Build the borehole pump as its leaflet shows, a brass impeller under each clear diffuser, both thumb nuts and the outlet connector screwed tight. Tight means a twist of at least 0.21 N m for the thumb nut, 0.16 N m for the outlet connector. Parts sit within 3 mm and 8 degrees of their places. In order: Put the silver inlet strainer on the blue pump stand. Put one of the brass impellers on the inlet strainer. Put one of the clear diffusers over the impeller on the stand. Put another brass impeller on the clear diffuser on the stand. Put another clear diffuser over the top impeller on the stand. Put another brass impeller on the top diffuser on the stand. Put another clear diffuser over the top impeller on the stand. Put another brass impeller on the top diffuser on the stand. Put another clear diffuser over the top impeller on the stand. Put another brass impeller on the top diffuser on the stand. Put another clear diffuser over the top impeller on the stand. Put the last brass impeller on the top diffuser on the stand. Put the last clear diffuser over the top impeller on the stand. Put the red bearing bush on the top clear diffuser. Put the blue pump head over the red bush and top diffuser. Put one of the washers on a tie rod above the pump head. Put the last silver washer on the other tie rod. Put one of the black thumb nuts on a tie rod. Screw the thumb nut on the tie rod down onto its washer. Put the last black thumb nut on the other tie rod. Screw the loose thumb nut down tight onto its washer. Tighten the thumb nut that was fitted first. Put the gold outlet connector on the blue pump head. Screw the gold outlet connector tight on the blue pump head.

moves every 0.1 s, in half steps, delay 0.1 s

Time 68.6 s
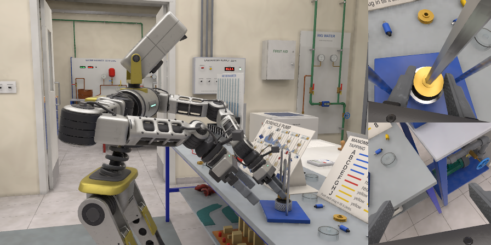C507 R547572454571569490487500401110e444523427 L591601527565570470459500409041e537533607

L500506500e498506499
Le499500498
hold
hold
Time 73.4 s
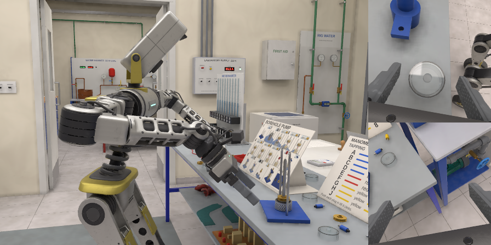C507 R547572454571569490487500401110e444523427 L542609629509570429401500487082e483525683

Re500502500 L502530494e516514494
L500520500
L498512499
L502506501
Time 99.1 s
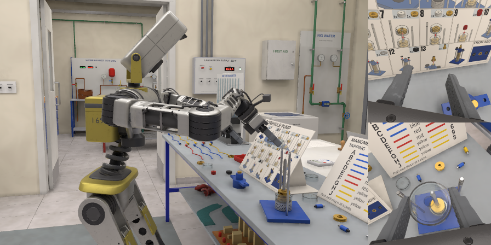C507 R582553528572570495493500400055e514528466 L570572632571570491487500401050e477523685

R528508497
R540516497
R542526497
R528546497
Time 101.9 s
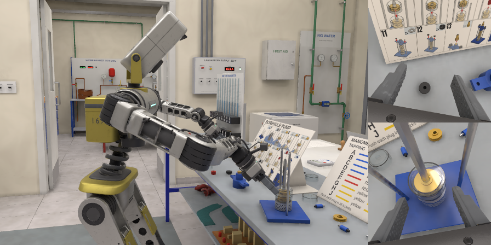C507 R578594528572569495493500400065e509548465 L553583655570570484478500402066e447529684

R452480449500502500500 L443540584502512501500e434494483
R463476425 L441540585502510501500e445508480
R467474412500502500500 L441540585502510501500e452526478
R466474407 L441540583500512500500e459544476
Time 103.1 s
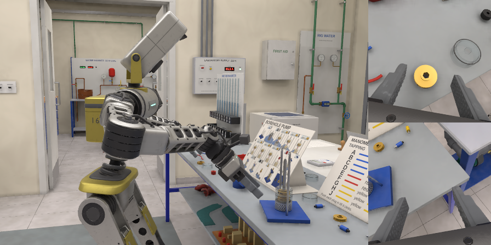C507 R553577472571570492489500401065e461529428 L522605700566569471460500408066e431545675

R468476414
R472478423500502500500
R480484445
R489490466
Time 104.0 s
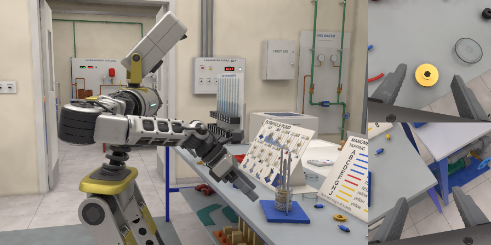C507 R547572454571569492488500401065e444523427 L522605700566570472460500408066e431545675

R500500500 L519524493500496500500
L521532491500496500500
L517534492
L509528496
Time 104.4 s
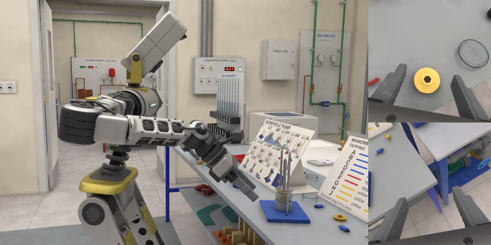C507 R547572454571569491488500401065e444523427 L526611698566570473462500407066e434547675

L502518499
L500512500
hold
hold
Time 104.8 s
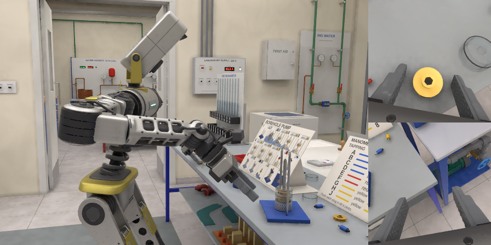C507 R547572454571569491488500401065e444523427 L527615698566570473462500407066e435549675

hold
L500500500500500500467
hold
hold
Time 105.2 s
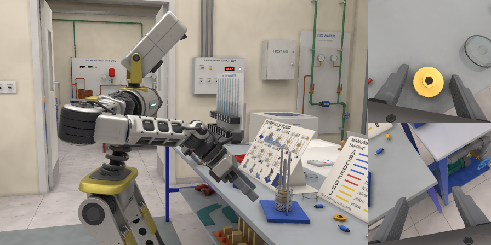C507 R547572454571569491488500401065e444523427 L527615698566570473462500407041e435549675

hold
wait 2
L500486500500500500490
L501470496
L507454481500498500500e482482499
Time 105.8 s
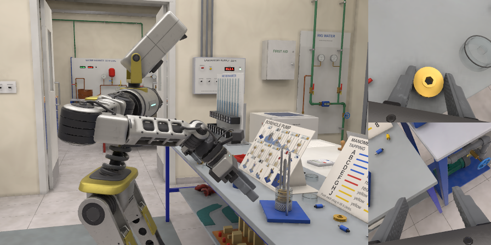C507 R547572454571569491488500401065e444523427 L527613698566570473462500407041e434547676

L516448465498496499500e481474501
L531454442498494499500e488468505
L544466419500494500500
L549470408501494498500
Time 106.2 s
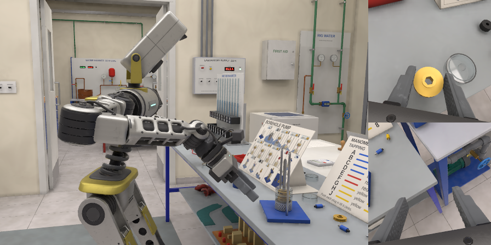C507 R547572454571569491488500401065e444523427 L532603688567570475466500406041e432540677

L547470407500492500500
L544472413500492500500e540442526
L541476416498494499500e550454522
L541476416498494499500e545478517
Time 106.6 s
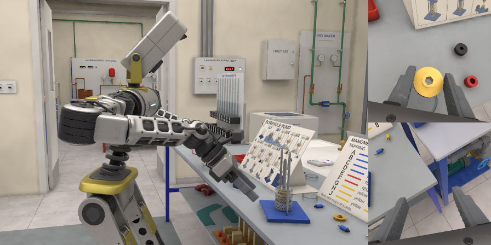C507 R547572454571570491488500401065e444523427 L542597668568570479471501404041e440528682

L543474415498494499500e542508512
L543472415498492499500
L544472413500490500500
L543470408500490500500e586498512
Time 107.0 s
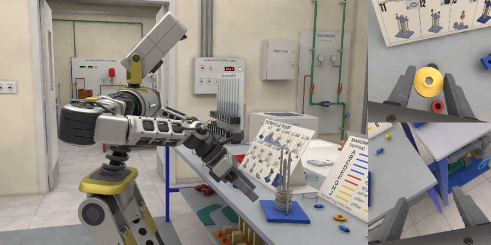C507 R547572454571569491488500401065e443523427 L551591649569570482475500403041e451531684

L541468406500492500500e609470510
L536470402500492500500e622462501
L531468399498490499500
L527468397498490499500
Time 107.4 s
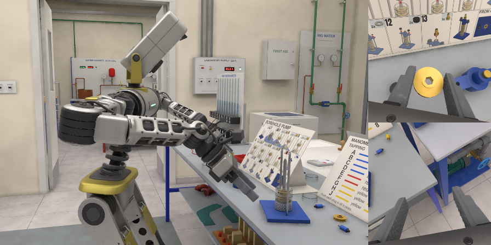C507 R547572454571569491488500401065e444523427 L560585628570570487481501402041e477524685

L527468397498492499500e632474461
L525470397500492500500e630476443
L523470396500492500500e627474426
L525466397500492500500
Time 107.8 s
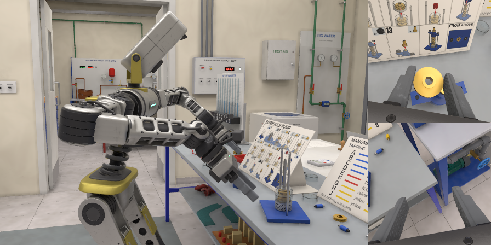C507 R547572454571569491488500401065e444523427 L565578606571569491488500401041e505518673

L527468397500492500500
L525470397500492500500e591476399
L525468397498492499500e577474397
L525466397498492499500e563480395
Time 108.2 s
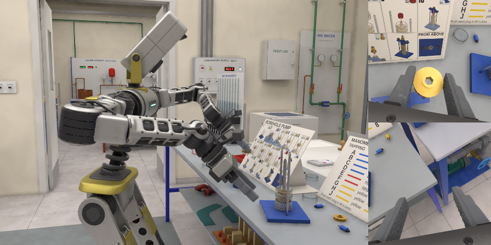C507 R547572454571570491488500401065e444523427 L571571583572569496494500400041e525513652

L523470396500492500500e553482388
L525470397500492500500
L525466397500492500500
L525468397500492500500
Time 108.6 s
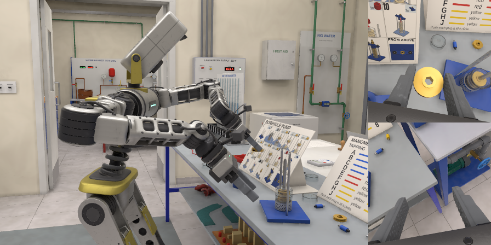C507 R547572454571570491488500401065e443523427 L577564561572570501501500400041e535510628

L525468397501494498500
L525468399499494498500
L523470405498494499500
L519476420500494500500e490492412
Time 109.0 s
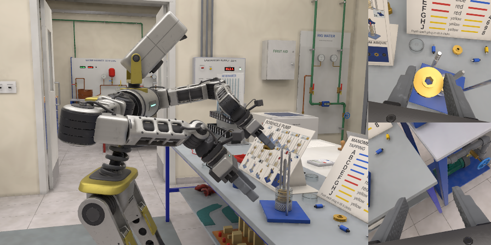C507 R547572454571570491488500401065e443523427 L582557538572570505507500400041e536509604

L514482444501496498500
L509488467499498498500
hold
L502498499
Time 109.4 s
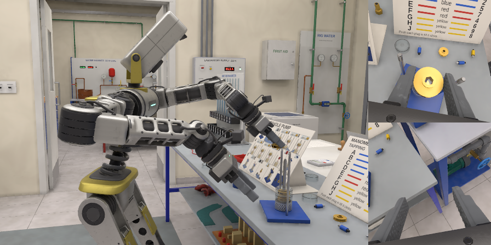C507 R547572454571569491488500401065e444523427 L585554527572569507510500401041e534508595

L502500501500500500500
L500500500
L504502501
L516504502
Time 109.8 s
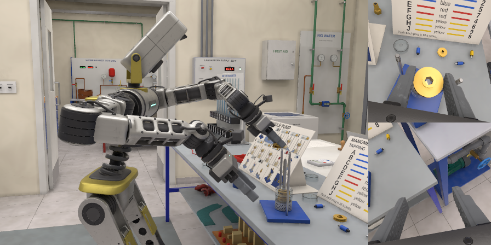C507 R547572454571569491488500401065e444523427 L585554527572569507510500401041e534508594

L528512504
L532528503
L526540503
L512544501
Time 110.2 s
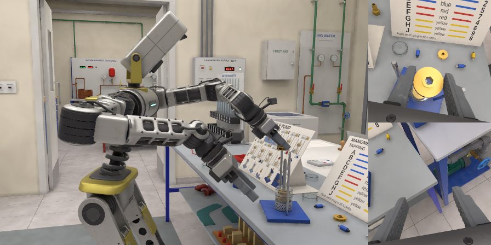C507 R547572454571569491488500401065e443523427 L591558528572569507510500401041e535512594

L502540501
L500534500
L500538500
L500552500
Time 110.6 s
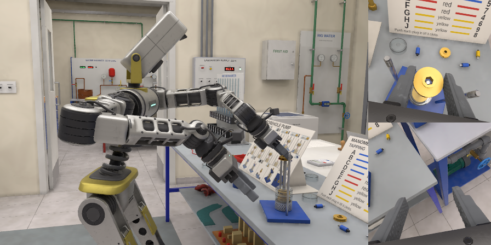C507 R547572454571569491488500401065e443523427 L592567528572569507510500401041e535517593

L500566500
L500572500
L500570500
L500560500
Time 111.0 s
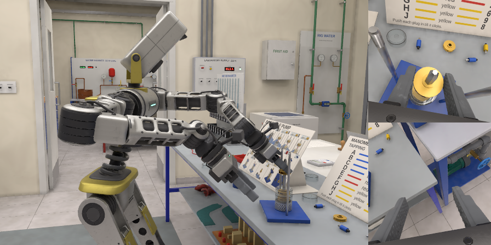C507 R547572454571569491488500401065e443523427 L592582528572569507510500401041e535525591

L500544500
L500528500
L500516500
hold
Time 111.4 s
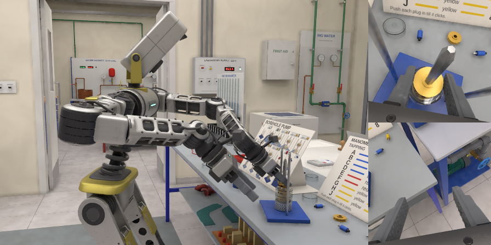C507 R547572454571569491488500401065e444523427 L592590528572569507510500401041e534529590

hold
L500500500500500500514
L500500500500500500509
hold
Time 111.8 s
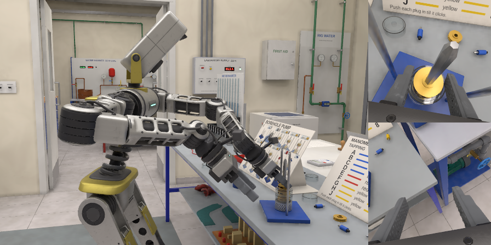C507 R547572454571569491488500401065e444523427 L592591528572569507510500401053e534529590

hold
L498500499
L490498499
L475496499
L454492495
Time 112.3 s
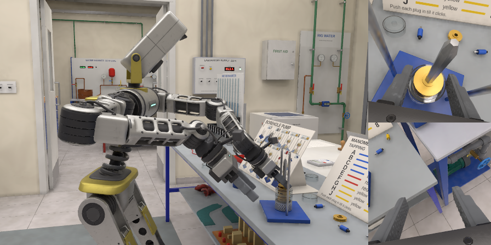C507 R547572454571569491488500401065e444523427 L590590528572569507510500401050e535529591

L433488494500500500532e502480501
L431488508500496500500e504484509
L440492527500490500500e505492518
R500500500 L456496558499482502500e509492536
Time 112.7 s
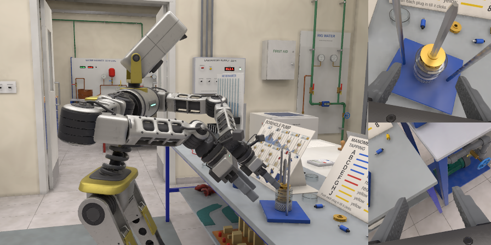C507 R547572454571569491488500401065e443523427 L576588529572569508512499401082e535526593

L467500588501476502500e511494551
L472502606502472501500e510496559
L471504610500470500500e508500567
L472502613500468500500e505500570
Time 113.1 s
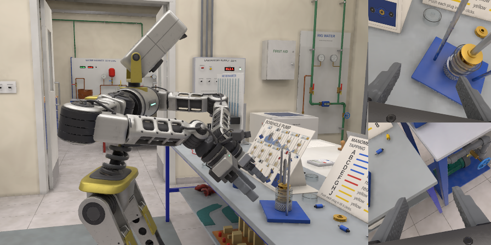C507 R547572454571570492488500401065e443523427 L569588548569569520529499404082e538525606

L472500613502468501500e501500569
L470502612502468501500e498498566
L470504612502468501500e497480563
L470502612502470501500e494480565
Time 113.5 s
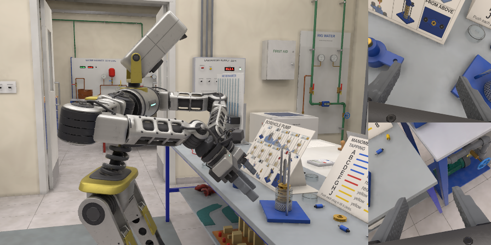C507 R547572454571569491488500401065e443523427 L562588572563569535550499413082e537523620

L468502612501468502500e488490571
L468506612499468502500e483500576
L471510610500470500500e478504577
L469512610502470501500e472504577
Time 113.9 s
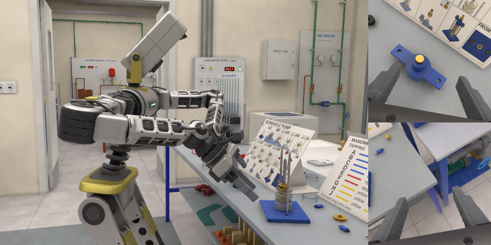C507 R547572454571569492488500401065e443523427 L556589596553570549568499427082e533522637

L467514607502470501500e467506574
L467518607500470500500e460504574
L468522605500470500500e454510574
L470522606500470500500e446514574
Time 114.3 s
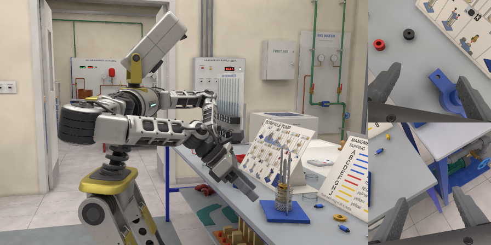C507 R547572454571569492488500401065e443523427 L549592619541570559583499444082e524523654

L468524605501470502500e440514572
L468522605502470501500e437506567
L469522603500472500500
L469522603500472500500
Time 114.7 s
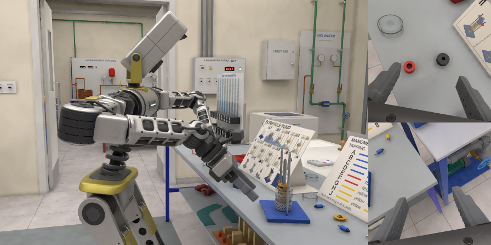C507 R547572454571569491488500401065e443523427 L542597642526569567593500464082e510525669

L467522603500470500500
L468522597500472500500
L473520588500476500500
L479514567500482500500
